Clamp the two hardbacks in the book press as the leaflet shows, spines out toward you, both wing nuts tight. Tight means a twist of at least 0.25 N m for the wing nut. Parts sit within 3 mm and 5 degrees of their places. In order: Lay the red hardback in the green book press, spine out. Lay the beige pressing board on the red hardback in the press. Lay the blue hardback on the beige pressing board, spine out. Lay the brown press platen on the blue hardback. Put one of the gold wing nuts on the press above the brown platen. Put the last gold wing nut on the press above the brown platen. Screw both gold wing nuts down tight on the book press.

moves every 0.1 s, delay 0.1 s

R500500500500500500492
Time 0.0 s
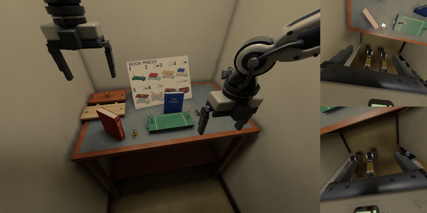C540 R545574311500600500599500515110e592477275 L451542332500600500599500515110e421477267 E492540

R499498501500503504500e512508499
R497496502499508509486e529520497
R497495504498512512500e533524495
R497494504498512513492
R496493504498512514500
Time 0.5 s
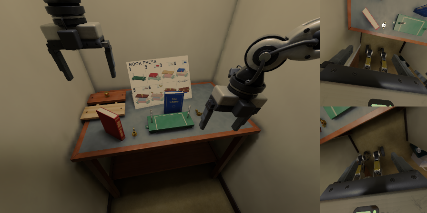C540 R544572312486599499599514502087e601484274 L451542332500600500599500515110e420477267 E492540

R496493504498512514493
R497494504498512513500
R497494505498512513492
R496493505498512514500
R497492505499512513492
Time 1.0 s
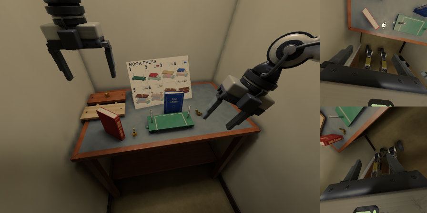C540 R542569314461592501590539479072e613493268 L451542332500600500599500515110e421477267 E492540

R497493505499513513500
R496493505498512513493
R497493505498512513500
R497493506498512513492
R497494506497512513500
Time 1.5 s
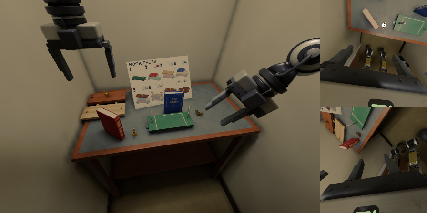C540 R540565317440580510570558458049e622505262 L451542332500600500599500515110e421477267 E492540

R497494507497512513496e509520491
R497494507496512513500e508520491
R497495507496511513500e507522493
R497496508495511513500e506520494
R497496509495511513500e504515495
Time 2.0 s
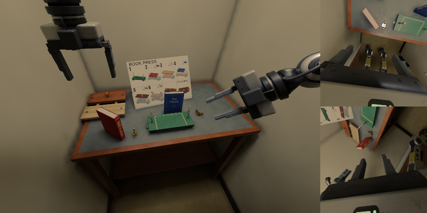C540 R539562321425564520543568441045e627517257 L451542332500600500599500515110e421478267 E492540

R497497509495511513500e504513494
R497497509494511513500
R497498510493511513500
R497499511493511513500
R497499510493511513500
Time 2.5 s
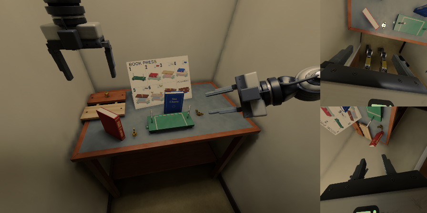C540 R537560326417547530511567426045e628524255 L451542332500600500599500515110e421477267 E492540

R497499510493511512500
R497499510493510512500
R497500510493510513500
R497500511493511513500
R497499511493510513500
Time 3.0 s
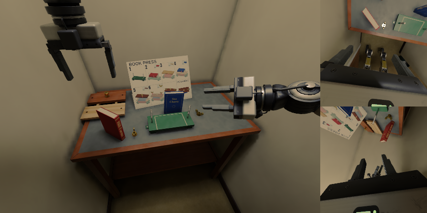C540 R535560332415531541480555419045e629528255 L451542332500600500599500515110e421477267 E492540

R497499511493510513500
R496500511493511513500
R495501509492510513500
R494501509492510513500
R493502509493510513500
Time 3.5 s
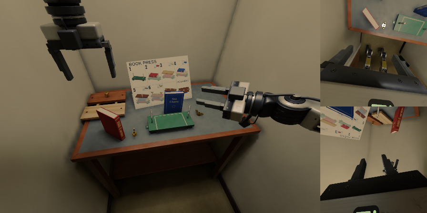C540 R533560338418517554453534418045e628537257 L451542332500600500599500515110e421477267 E492540

R492502509493510514500
R492503509493509514500
R492503508493509513500
R491504508492510513500
R489504508493510514500
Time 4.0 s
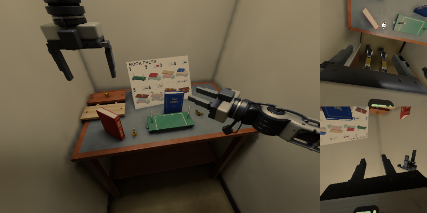C540 R528561342426506567433508426045e625551260 L451542332500600500599500515110e421477267 E492540

R488505507493509514500
R489505507493509514500
R489505507493509514500e478538502
R488506507492509513500e475538501
R488506507492509513500e472536501
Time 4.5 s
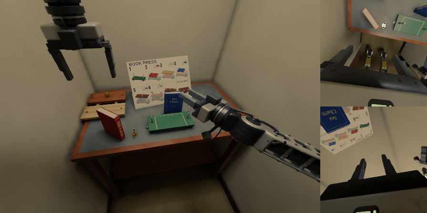C540 R522564346439498579423478440045e616571262 L451542332500600500599500515110e421477267 E492540

R489506507493509514500e470535500
R489506507493509514500e468534499
R489506507493509514500
R489506507493509513500
R490506506493508512500
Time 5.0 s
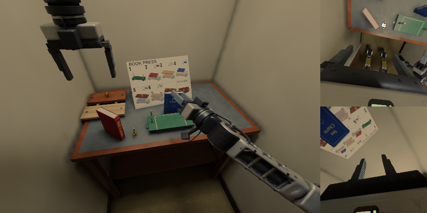C540 R516567350454496589424451458045e599589261 L451542332500600500599500515110e421477267 E492540

R492504504495506509500
R496502502497503505500
R498501501499501502500
hold
hold
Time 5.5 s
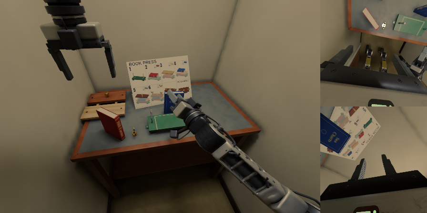C540 R513569352461498592427439468045e587597260 L451542332500600500599500515110e421477267 E492540

hold
B500500497
B500500488
B500500475
R501500500 L501500500 B500500463
R502500500 B500500453
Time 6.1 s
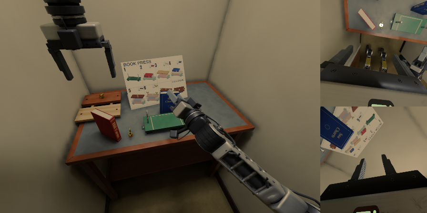C540 R513569352461498592427440468045e587597262 L451542332500600500599500515110e420477266 E492540

L501500500 B500500444
L501500501 B500500436
B500500431
R501500500500501500500 L501500500 B500500427
B500500425
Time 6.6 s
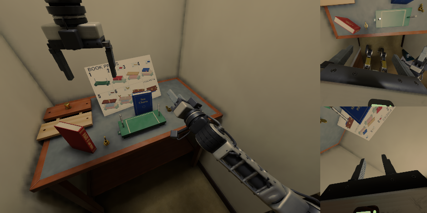C540 R513569352461498592427440468045e586597263 L451542332500600500599500515110e420477265 E492540

B500500424
B500500427
B500500431
B500500437
B500500445
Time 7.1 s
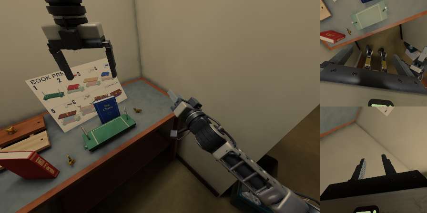C540 R513569352462498592427440468045e586597262 L451542332500600500599500515110e420477265 E492540

R499500500 B500500455
L499500500 B500500466
B500500477
R499500500 B500500489
R498500500 L498500499 B506500491
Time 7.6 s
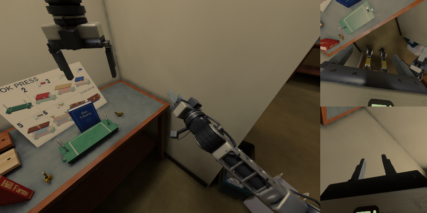C540 R513569352462498592427440468045e587597260 L451542332500600500599500515110e421477267 E492540

B519500479
R501501502 L500501502 B534499460
L502502504 B546498446
B551497441
L501500501 B550497443
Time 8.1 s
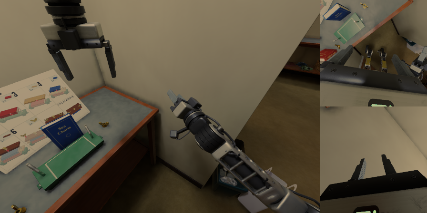C540 R513569352462498592427440468045e586597259 L451542332500600500599500515110e420477262 E492540

B542498451
B528499466
B512499485
R499498497 L499498496 B501500503
B498500518
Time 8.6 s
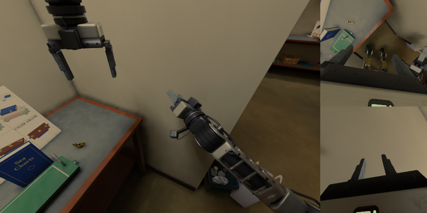C540 R513569352462498592427440468045e587597260 L451542332500600500599500515110e421478267 E492540

B499500530
R499501501500499500500 L498501501 B500500541
B500500552
R498500500 B500500560
L499500499 B500500567
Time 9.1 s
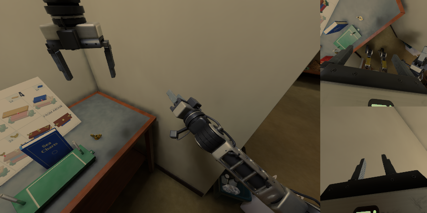C540 R513569352461497592427440467045e588597258 L450542332500600500599500515110e421477269 E492540

B501500572
B501500574
B500500574
B500500573
R500499499 B500500569
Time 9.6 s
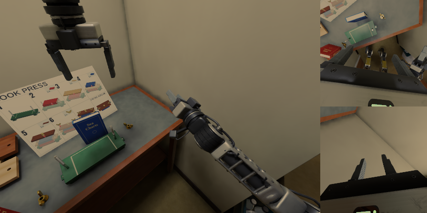C540 R512569352461497592427440468045e588597258 L450542332500600500599500515110e421477269 E492540

B500500563
B500500555
B500500545
R501500500 L501500500 B500500533
B500500521
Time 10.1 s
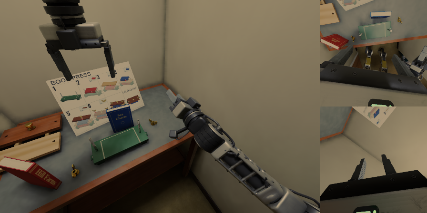C540 R512569352461497592427440468045e587597259 L450542332500600500599500515110e421477268 E492540

R502500500 L501500501 B500500509
L501500501
hold
hold
L500500500
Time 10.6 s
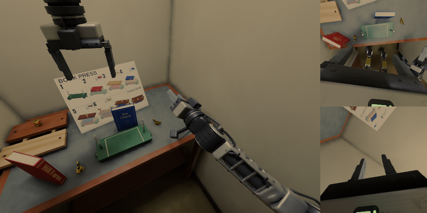C540 R513569352461497592427440467045e587597260 L451542332500600500599500515110e420478267 E492540

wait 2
E507500
E529500
E561499
E591499
E606498
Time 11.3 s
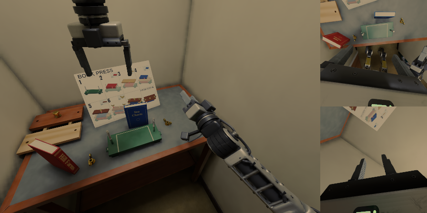C540 R532569349476497597423440479045e591597247 L467542338500600500600500500110e427478279 E501540

E601498
E576499
hold
hold
hold
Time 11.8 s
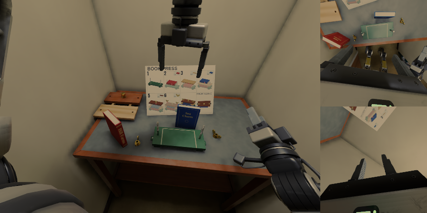C540 R579569325519497598421440513045e590597207 L516542343500600500591500458110e455478305 E526540

hold
hold
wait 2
R506514508497498507500 L497503501502507503489e498505505
R511529516493496514500 L494506502504515506479e495510511
R514533518492495516500 L493507503504517507500e494512513
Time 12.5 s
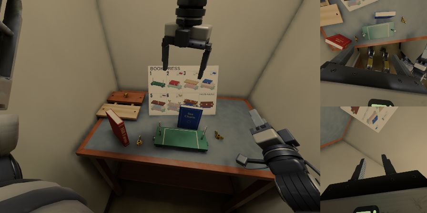C540 R582573327518502598426435515045e591597207 L516543343497600502587504450091e455478307 E526540

R513533517492495516500 L493507503504517507489e494513512
R512531516492496516500 L494506502505517506500e495514512
R511528515492497516500 L494506503505517506489e496510508
R509526514491498516500 L493507504504517507500
R508525512491499516500 L492509505504517506491
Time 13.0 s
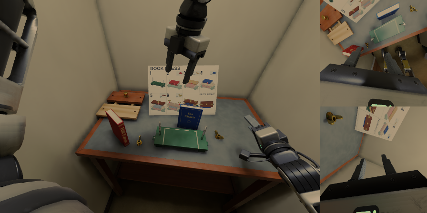C540 R588590336507521597447418522045e598591212 L513546344487598514565519426067e452485313 E526540

R507522510491500515500 L491511507503517505500
R507520509490501515500 L489513510502517505500
R506518508489501514500 L488517512501517505500
R504516507489502514500 L487520514500518505500
R502514505489503514500 L485522517499518504500e485518512
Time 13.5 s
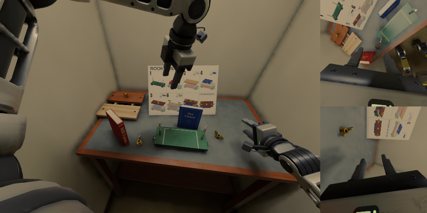C540 R592601341499540592472412538045e604585219 L507554349483596522535527410058e449488315 E526540

R501512504489504514500 L482524518499518503500
R501510503488505513500 L481524515498517504500
R500508502488505513500 L480523511498517506500e486517507
R500507502488506513500 L479521506499516508500e485518507
R499507502488507512500 L478520500500515509500
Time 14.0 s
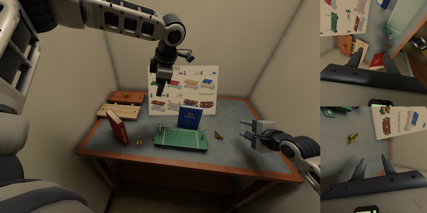C540 R592608343494559581499419559045e605582227 L497567357482595525500526403058e440498320 E526540

R498507502488507512500 L477518494500514510500
R497508502489508512500 L476516489500513512500e488512502
R497508502489509510500 L475514487501513513500e489511502
R495507503489509510500 L474514485501513514500e491506500
R495507503489510509500 L474513483501512514500e491509501
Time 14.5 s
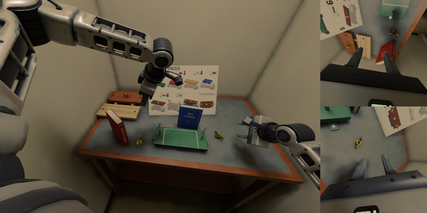C540 R591612344491573567525436573045e602581235 L483576352470590532469522408058e433504322 E526540

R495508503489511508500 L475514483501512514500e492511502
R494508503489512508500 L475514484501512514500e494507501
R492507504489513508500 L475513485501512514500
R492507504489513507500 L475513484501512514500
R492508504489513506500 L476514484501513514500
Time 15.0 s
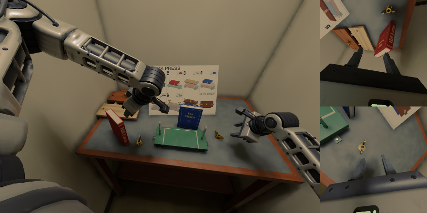C540 R587615346492585552551458575045e597580245 L470583343456579543444512418058e429508322 E526540

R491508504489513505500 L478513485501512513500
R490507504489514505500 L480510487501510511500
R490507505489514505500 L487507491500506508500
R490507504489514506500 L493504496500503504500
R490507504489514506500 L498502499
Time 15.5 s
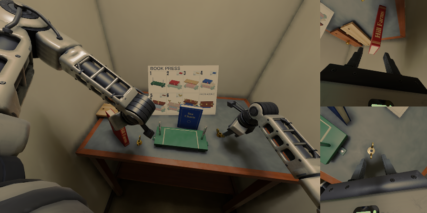C540 R582620349494593535573480566045e589576256 L460589336450569552428500430058e430510323 E526540

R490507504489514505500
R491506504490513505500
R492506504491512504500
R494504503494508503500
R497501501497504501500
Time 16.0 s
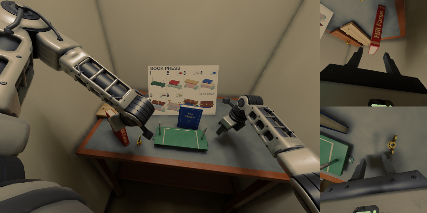C540 R577623351492598518588499548045e579568268 L460589336450569552428500430058e430511323 E526540

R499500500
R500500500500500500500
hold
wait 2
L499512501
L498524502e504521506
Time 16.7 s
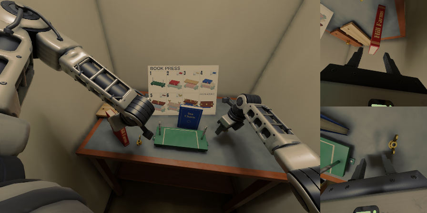C540 R576623351491598517589500546045e577566269 L460589336450569552428501430058e430511323 E526540

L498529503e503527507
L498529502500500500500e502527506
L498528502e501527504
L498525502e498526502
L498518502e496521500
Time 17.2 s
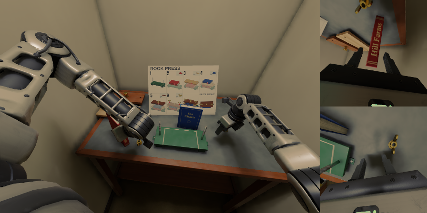C540 R576623351491598517589500546045e577566269 L458605337449568552428500430058e431523326 E526540

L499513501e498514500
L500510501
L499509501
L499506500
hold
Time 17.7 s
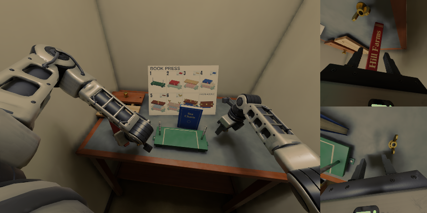C540 R576624351491598517589500546045e577566269 L458612338449569552428500430058e430531327 E526540

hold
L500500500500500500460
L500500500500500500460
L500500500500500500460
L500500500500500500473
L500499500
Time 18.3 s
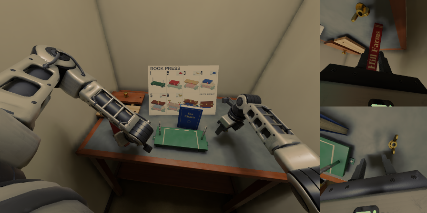C540 R576624351491598517589500546045e577566269 L458612338449569552428500430027e430531327 E526540

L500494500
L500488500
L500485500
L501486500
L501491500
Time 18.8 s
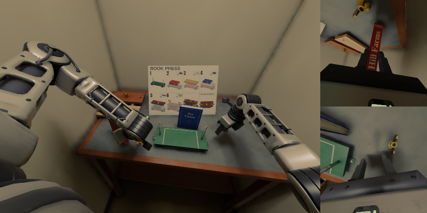C540 R576623351491598517589500546045e577566269 L458607338450569552428500430028e428529326 E526540

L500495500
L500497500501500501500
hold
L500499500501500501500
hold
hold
